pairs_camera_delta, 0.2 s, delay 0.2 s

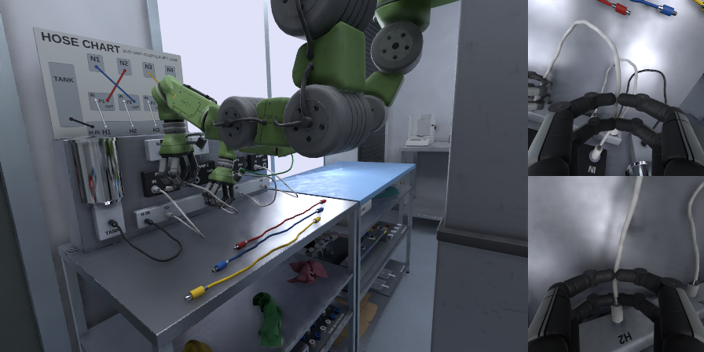R -171 117 955, -19 98 -5, -64 -16 -75, 0, tips 18 -8 131, 18 7 131, -18 9 130, -18 -9 131. L -232 30 745, 5 98 18, -34 19 -92, 1, tips 19 9 131, 18 -8 131, -18 -6 129, -18 6 128. Base. Camera 1163, -5 -98 -18

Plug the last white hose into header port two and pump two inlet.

R: position x=-9 y=-3 z=+7 rotation rx=-0.1 ry=+0.0 rz=-0.1 thumb thumb_x=+0 thumb_y=+13 thumb_z=-9 index index_x=+0 index_y=-19 index_z=-13 middle middle_x=+0 middle_y=-17 middle_z=-12 ring ring_x=+0 ring_y=+18 ring_z=-12 | L: position x=+1 y=-1 z=-1 grip=-1 thumb thumb_x=+0 thumb_y=-6 thumb_z=-4 index index_x=+0 index_y=+10 index_z=-6 middle middle_x=+0 middle_y=+5 middle_z=-3 ring ring_x=+0 ring_y=-5 ring_z=-3 | base forward=-1 left=+0 turn_left=+0.0
